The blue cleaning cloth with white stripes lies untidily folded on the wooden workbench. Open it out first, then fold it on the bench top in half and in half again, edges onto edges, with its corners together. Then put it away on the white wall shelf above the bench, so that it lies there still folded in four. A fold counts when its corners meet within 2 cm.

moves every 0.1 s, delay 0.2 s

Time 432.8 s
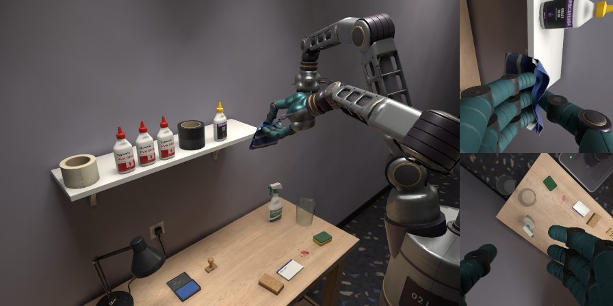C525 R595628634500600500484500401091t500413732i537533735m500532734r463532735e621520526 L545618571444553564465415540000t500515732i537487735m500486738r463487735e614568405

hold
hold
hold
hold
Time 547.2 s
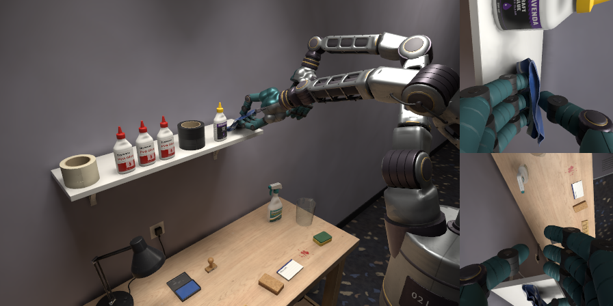C525 R579623635468594488536500407024t500472732i537526735m500525734r463525734e683541562 L518617597435546560466411532001t500515731i537485735m500486735r463487735e634552452

L510509490
L510508490
L509509489
L509510489
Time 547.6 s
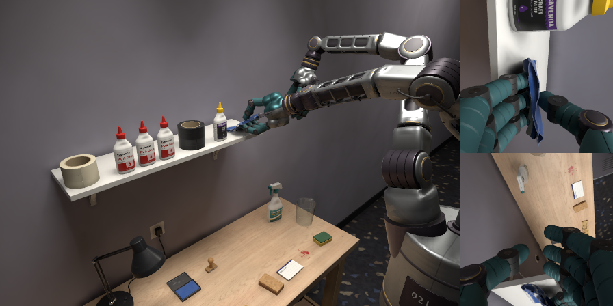C525 R579623635468594488536500407024t500472732i537526735m500525734r463525734e683541562 L521621593435547560466411532001t500515731i537485735m500486735r463487735e638548451

L509510490
L508510490
L508511490
L508511490
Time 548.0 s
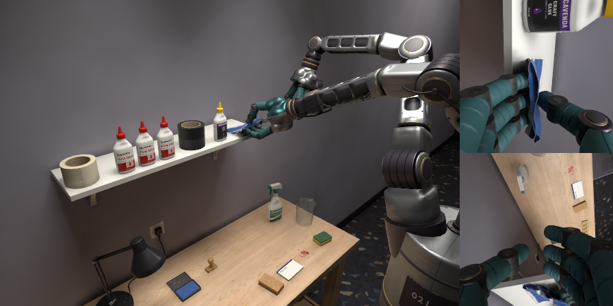C525 R579623635468594488536500407024t500472732i537526735m500525734r463525734e683541562 L525625590435547560466412532001t500515731i537485735m500486735r463487735e641545451

L508510489
L507510490
L505506493
hold
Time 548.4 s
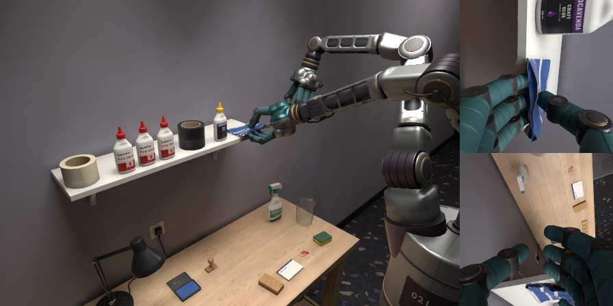C525 R579623635468594488536500407024t500472732i537526735m500525734r463525734e683541562 L527630586435547560466412532001t500515731i537485735m500486735r463487735e639544447

L502500498
hold
hold
hold
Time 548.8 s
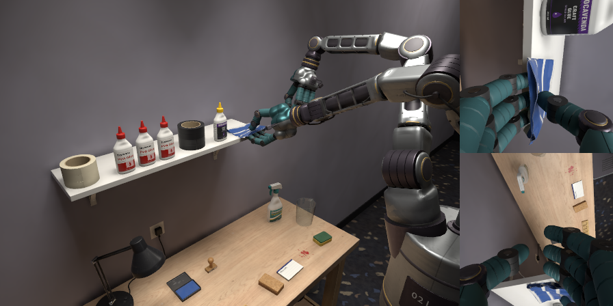C525 R579623635468594488536500407024t500472732i537526735m500525734r463525734e683541562 L528631586435547560466412532001t500515731i537485735m500486735r463487735e638545445

hold
hold
L501499497
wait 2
L501499498
hold
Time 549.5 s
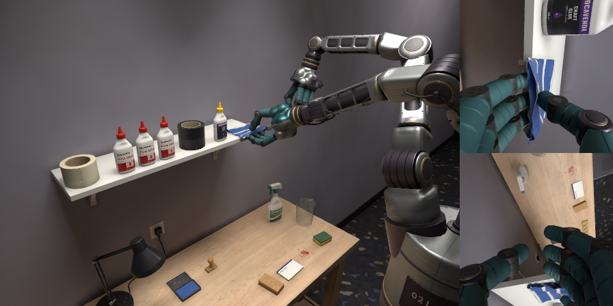C525 R579623635468594488536500407024t500472732i537526735m500525734r463525734e683541562 L528631585435547560466412532001t500515731i537485735m500486735r463487735e638545445

hold
R495494498500507496500
R488490498500514493500
R482487496500518491500
R482487496501518490500 L499499497
R484487497501517490500
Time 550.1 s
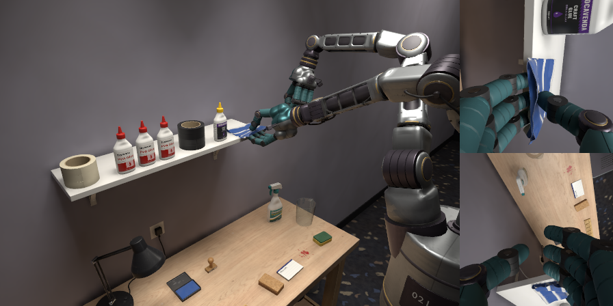C525 R577621635471595490527498404024t500472732i537526735m500525734r463525734e677538559 L529631586435547560466412532001t500515731i537485735m500486735r463487735e638545445

R485487498501517490500
R486488498501517491500
R485489498501517491500 L502499499
R485489498501517491500
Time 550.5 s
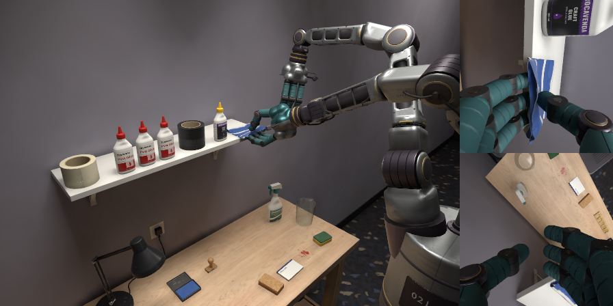C525 R570617635483599496500496400024t500472732i537526735m500525734r463525734e660531554 L528631585435547560466412532001t500515731i537485735m500486735r463487735e638545445

R484489497502517491500
R480492494502517493500e471511512
R475495491501517495500
R471499487501518497500
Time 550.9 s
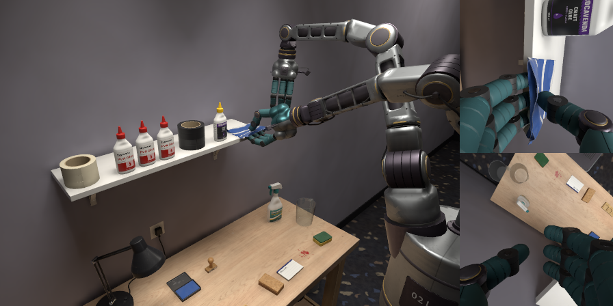C525 R563613635496600499474497403024t500472732i537526735m500525734r463525734e644530553 L528631585435547560466412532001t500515731i537485735m500486735r463487735e638545445

R466501483501519499500
R465502481501519500500
R465501481501519501500
R465502481501518501500
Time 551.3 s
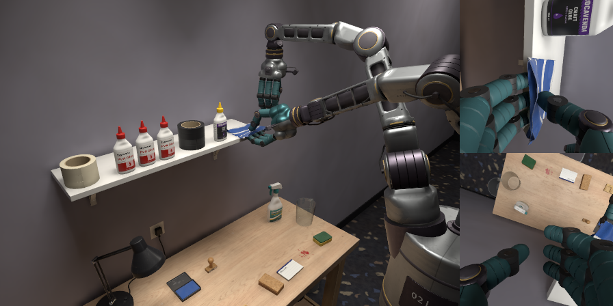C525 R551612630501600499449500414024t500472732i537526735m500525734r463525734e634533556 L528631585435547560466412532001t500515731i537485735m500486735r463487735e638545444

R466503481501517501500
R469504480501511502500e481508503
R473505478500504502500e485506502
R476504476
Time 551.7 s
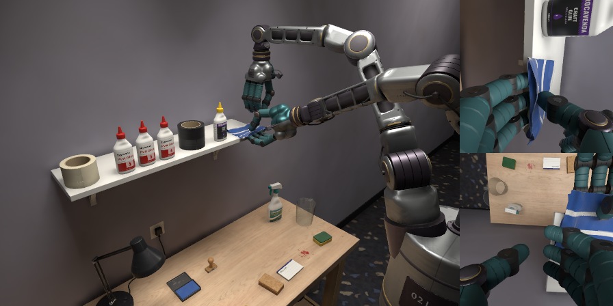C525 R535614622502600500427501431024t500472732i537526735m500525734r463525734e625536557 L528631585435547560466412532001t500515731i537485735m500486735r463487735e638545444

R477505476
R477505476
R478506477
R484508480
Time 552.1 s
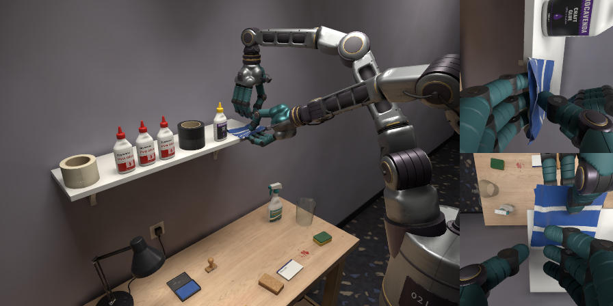C525 R524616613501600500425501434024t500472732i537526735m500525734r463525734e620537556 L528631585435547560466412532001t500515731i537485735m500486735r463487735e638544444

R491511483500500501500
R499512488
R504511492
R507510495
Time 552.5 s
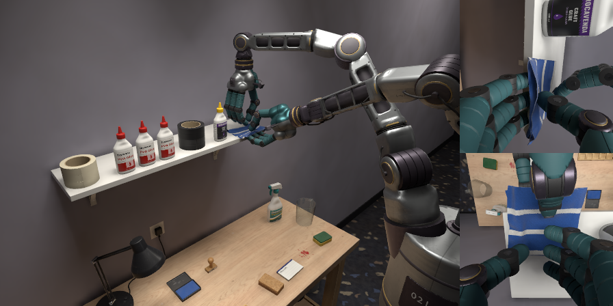C525 R516621604502600500425501434024t500472732i537526735m500525734r463525734e616538555 L528632585435547560466412532001t500515731i537485735m500486735r463487735e638545445

R506509497e500502502
R504508499
R502506499
R502506499
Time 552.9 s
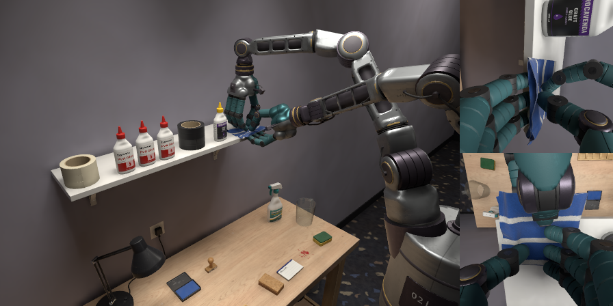C525 R516626602501600500424501434024t500472732i537526735m500525734r463525734e618536554 L528631585435547560466412532001t500515731i537485735m500486735r463487735e638544444

R503505499
R503505499r500500501
Rt500499500m500501501
hold
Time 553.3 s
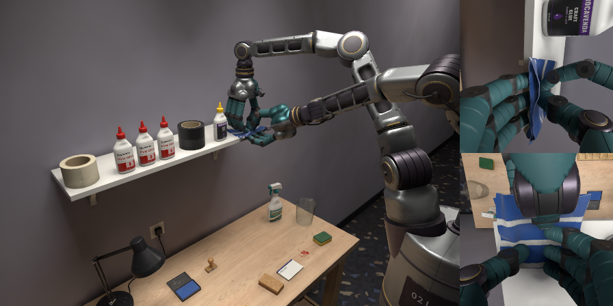C525 R516629602501600500425501434024t500473732i537525734m500525734r463525734e618536554 L528631585435547560466412532001t500515731i537485735m500486735r463487735e638545445

Rr500501501
Rt500499500
R503504500i500501501
R503502500r500502501
Rm500502501
hold
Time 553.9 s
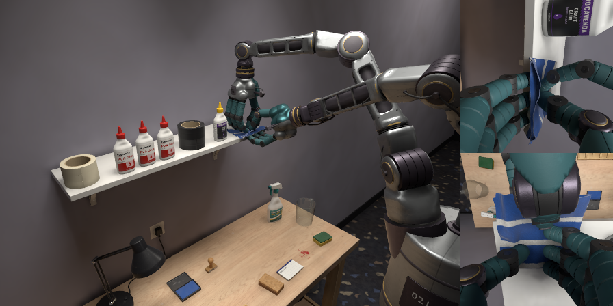C525 R516629602500600500425500434024t500472732i537525734m500524734r463524734e618537554 L528631585435547560466412532001t500515731i537485735m500486735r463487735e638545445

hold
Rr500502501 Lt500503499
Rm500502501
Rt500499501r500503501 Lt500503499
Ri500502501 Lt500504500m500506498
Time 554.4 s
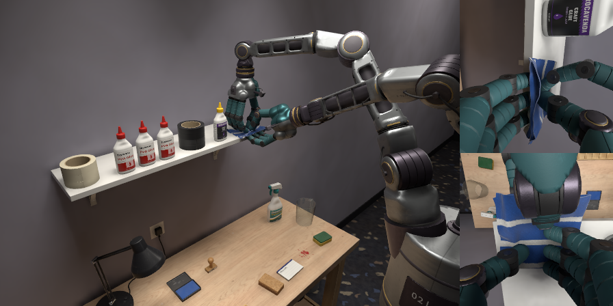C525 R516629602500600500425500434024t500472732i537525734m500525735r463525734e618537554 L528631585435547560466412532002t500516731i537485735m500486735r463487735e638545445

Lt500504500
Lt500505500m500505498
Lt500505500
Lt500505501
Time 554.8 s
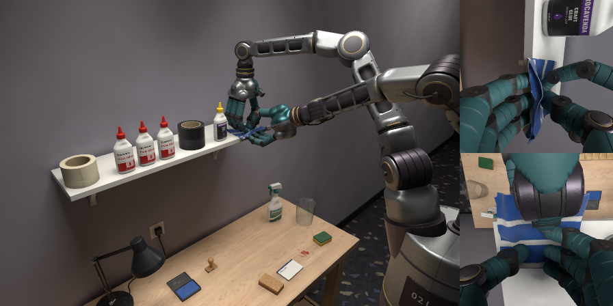C525 R516629602500600500425500434024t500472732i537525735m500525735r463525735e618537554 L528631585435547560466412532003t500522731i537485735m500490733r463487735e638545445

Lt500506501
Lt500506501m500502499
Rt500498501
Rm500502501r500503501 Lm500501499
